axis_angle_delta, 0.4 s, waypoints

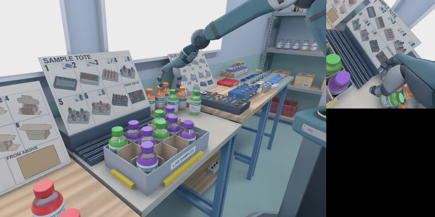R 479 -455 170, 1 0 -100, 66 -76 0, 51, tips 15 14 124, 21 79 126, 4 80 125. Base. Camera 888 293 412, -42 -83 -37, -90 44 3

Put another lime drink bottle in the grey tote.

position: -9.5 -13.3 -0.4; rotation: 0.02 0.02 -1.00 13.7; gripper: 5.0; thumb: 0.0 0.0 0.0; index: 0.0 0.0 0.0; middle: 0.0 0.0 0.0
base: 0.0 0.0 0.0
